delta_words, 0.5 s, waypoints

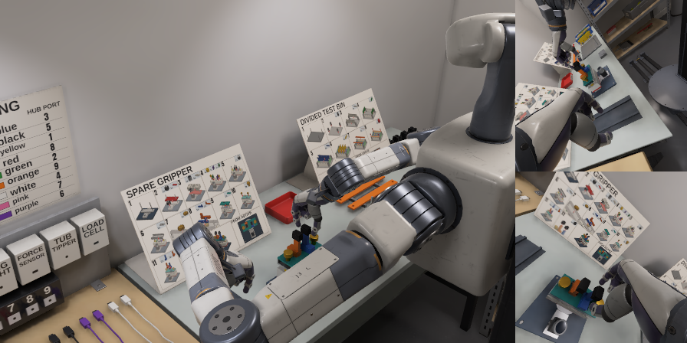R 132 884 1244, 0 100 0, -69 0 72, 25, tips 15 19 124, 15 75 126, 7 43 74, -10 41 66, -21 39 60. L -44 890 985, 0 100 0, -66 0 -75, 25, tips 15 -19 124, 15 -74 125, 6 -44 74, -10 -40 66, -21 -39 60. Base. Camera 1059, 0 50 87, 100 0 0

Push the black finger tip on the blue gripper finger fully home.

R up 1 tipaway 0 close 12t500508500i500490500m499500499r500500500l501500499 L right 0 close 1t500500500i500500500m500500499r500500499l500500499 B500500500
